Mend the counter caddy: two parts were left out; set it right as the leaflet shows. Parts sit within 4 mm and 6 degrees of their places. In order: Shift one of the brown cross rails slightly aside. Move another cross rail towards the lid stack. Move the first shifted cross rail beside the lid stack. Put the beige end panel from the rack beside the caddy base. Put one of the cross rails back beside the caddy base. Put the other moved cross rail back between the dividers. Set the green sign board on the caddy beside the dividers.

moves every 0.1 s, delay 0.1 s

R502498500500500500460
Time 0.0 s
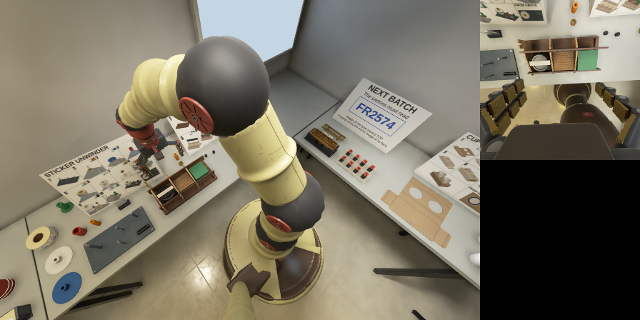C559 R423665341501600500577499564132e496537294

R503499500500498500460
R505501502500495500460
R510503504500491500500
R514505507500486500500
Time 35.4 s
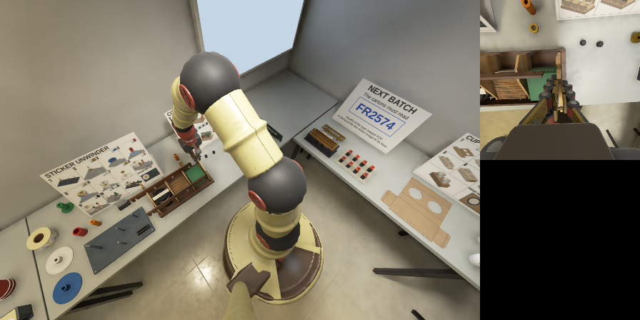C559 R443706371501600500578500563005e487555321

hold
hold
hold
hold
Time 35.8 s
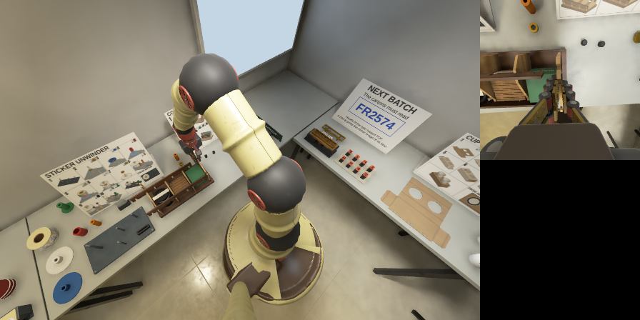C559 R443707371501600500578500563005e486556321

hold
R502499501
R503499502
hold
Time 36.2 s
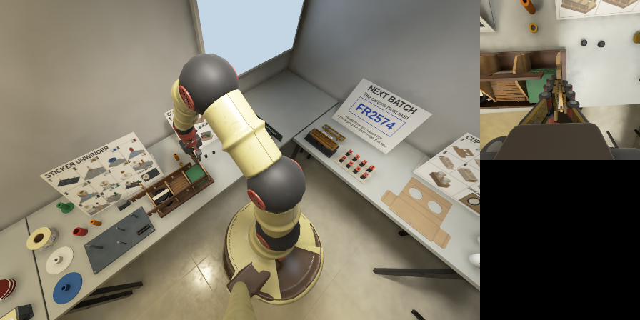C559 R443707371501600500578500563005e486556322

hold
hold
R502502499
R502507499
R502509499499501501500
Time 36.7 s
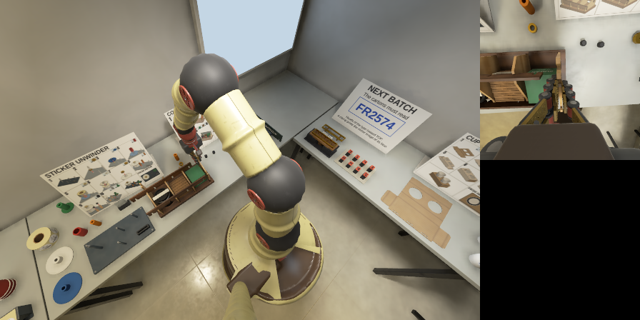C559 R444708371501600500578500563005e486557323

R501508499
R501507500
R502507500
R502507500
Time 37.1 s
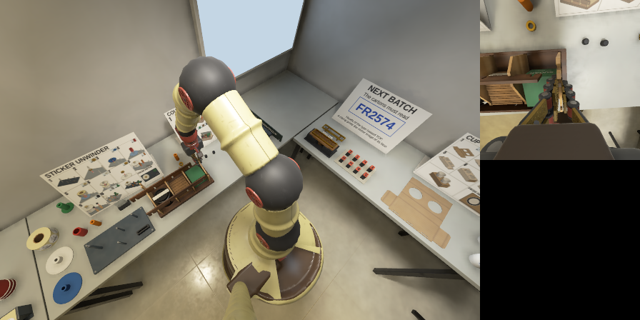C559 R444713371500600499578501563005e485559324

R501507499
R501503499
hold
hold
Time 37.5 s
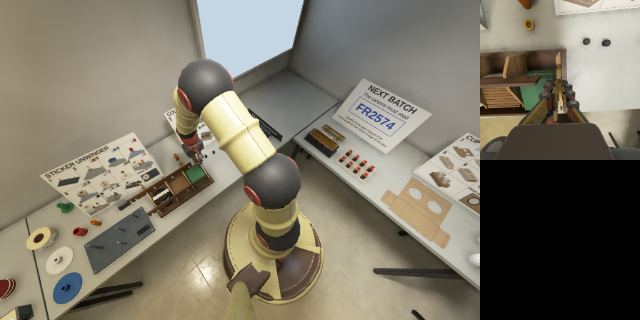C559 R444715371500600499578500563005e484560325

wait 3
R501498499
hold
hold
R501498499500500500516
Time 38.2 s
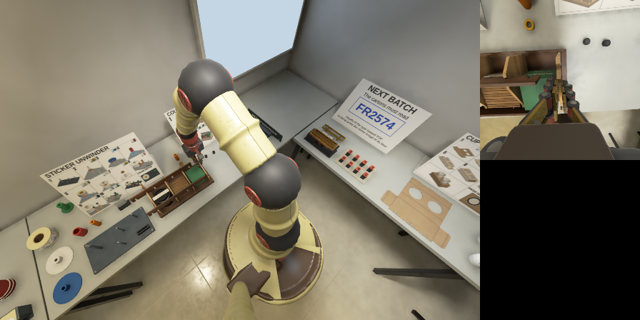C559 R444715371500600500578500563005e484560325

hold
hold
hold
hold
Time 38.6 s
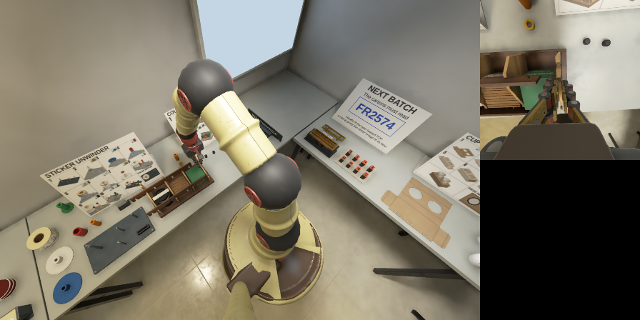C559 R444715371500600500578500563012e484560325

hold
hold
hold
R502494500
